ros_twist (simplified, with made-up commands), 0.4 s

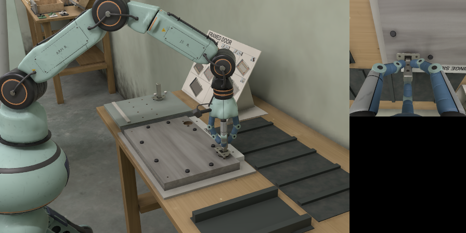R 511 -297 70, 0 -1 -100, 48 87 -1, 14, tips 0 -14 146, 13 7 146, -14 8 146. Base. Camera -71 -1340 699, 34 84 -41, 92 -40 -5

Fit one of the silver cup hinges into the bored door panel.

twist: {linear: {x: 0.000, y: -0.001, z: -0.009}, angular: {x: 0.00, y: 0.00, z: -0.02}}
gripper: {position: 0.000}
thumb: {thumb_x: 0.000, thumb_y: 0.000, thumb_z: 0.000}
index: {index_x: 0.000, index_y: 0.000, index_z: 0.000}
middle: {middle_x: 0.000, middle_y: 0.000, middle_z: 0.000}
cmd_vel: {linear: {x: 0.000, y: 0.000}, angular: {z: 0.000}}
